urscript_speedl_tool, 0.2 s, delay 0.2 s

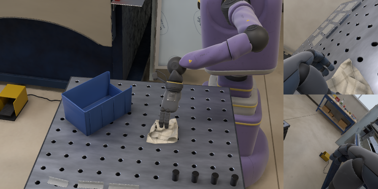R 123 671 1779, 0 100 0, -98 0 18, 83, tips 17 -11 104, 26 92 107, 7 92 107. L 108 945 1097, 0 100 3, 20 -3 98, 50, tips 17 -7 105, 26 -73 106, 7 -73 106. Camera 1815, 1 60 80, 100 -2 0

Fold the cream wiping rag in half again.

speedl(in_tool([0.000, 0.000, 0.000, 0.00, 0.00, 0.00]), a=5) # right
rq_move(0) # right
set_thumb([0.000, 0.000, 0.000]) # right
set_index([0.000, 0.000, 0.000]) # right
set_middle([0.000, 0.000, 0.000]) # right
speedl(in_tool([0.006, 0.007, 0.104, -0.01, 0.02, -0.18]), a=5) # left
rq_move(100) # left
set_thumb([0.000, 0.000, 0.000]) # left
set_index([0.000, 0.000, 0.000]) # left
set_middle([0.000, 0.000, 0.000]) # left
